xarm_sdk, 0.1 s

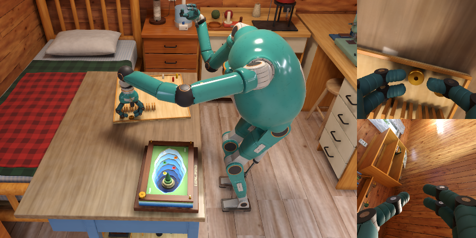R 381 -382 1189, 40 73 56, -88 12 47, 20, tips 0 -20 145, 12 18 147, -12 18 147. L 636 213 865, 0 1 -100, 94 33 0, 28, tips 0 23 129, 12 -22 131, -12 -22 131. Base. Camera 375 1360 1765, 2 -78 -62, -100 -3 0
right.set_servo_cartesian([380.7, -381.7, 1188.8, 40.1, 43.4, 112.2])
right.set_gripper_position(138)
right.move_thumb(0.0, -19.5, 145.0)
right.move_index(11.5, 18.1, 146.6)
right.move_middle(-11.5, 17.9, 146.6)
left.set_servo_cartesian([636.4, 212.6, 864.8, -179.9, -0.5, 109.3])
left.set_gripper_position(186)
left.move_thumb(0.0, 22.7, 129.5)
left.move_index(11.5, -22.0, 130.7)
left.move_middle(-11.5, -22.1, 130.7)
base.move(0.0, 0.0, 0.0)

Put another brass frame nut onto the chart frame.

right.set_servo_cartesian([380.6, -381.9, 1188.7, 40.1, 43.4, 112.2])
right.set_gripper_position(140)
right.move_index(11.5, 18.2, 146.5)
right.move_middle(-11.5, 18.4, 146.5)
left.set_servo_cartesian([635.4, 212.6, 855.8, -179.7, -0.3, 109.3])
left.move_thumb(0.0, 22.8, 129.5)
left.move_index(11.5, -22.2, 130.6)
left.move_middle(-11.5, -21.7, 130.6)
